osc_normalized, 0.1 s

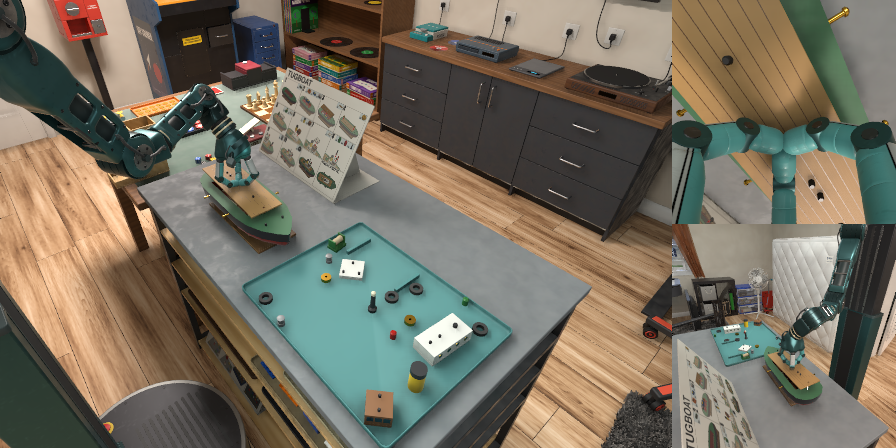R 491 137 941, 0 -2 -100, -46 89 -2, 0, tips 0 -9 137, 6 4 137, -8 5 136. Base. Camera 36 -767 1586, 52 58 -63, 74 -67 0

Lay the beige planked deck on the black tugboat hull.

[0.006, 0.002, -0.012, -0.032, 0.008, -0.008, 1.00, 0.000, 0.000, 0.000, 0.000, 0.000, 0.000, 0.000, 0.000, 0.000, 0.000, 0.000, 0.000]
